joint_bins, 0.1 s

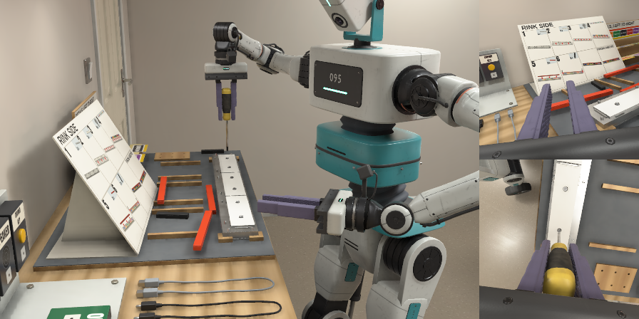R joints 96 98 -70 130 -73 110 -34, 265 -407 178, 0 0 -100, 93 -37 0, 29. L joints 0 83 -36 119 -134 -27 16, 466 213 130, 69 -72 0, -72 -69 0, 24. Torso joints 399. Base. Camera 972 1128 531, -42 -86 -28, -90 44 -1

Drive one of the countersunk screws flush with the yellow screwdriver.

128 128 128 128 128 128 128 37 128 128 128 128 128 128 128 48 128 128 128 128
